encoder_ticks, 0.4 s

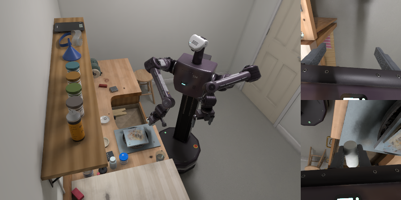R joints 119 4 -133 87 -75 34 -87, 485 -125 89, -13 -32 -94, 92 -39 0, 28. L joints 153 33 -139 108 -69 44 -168, 459 215 256, 0 0 -100, -67 74 0, 110. Torso joints 755. Camera 1480 306 1277, -68 -32 -66, -47 88 7
3402,2093,540,3037,1198,2432,1054,28,3784,2426,470,3272,1259,2551,141,110,755

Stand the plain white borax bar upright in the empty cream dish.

3417,2126,549,3058,1209,2414,1069,22,3784,2426,471,3273,1259,2551,142,110,755
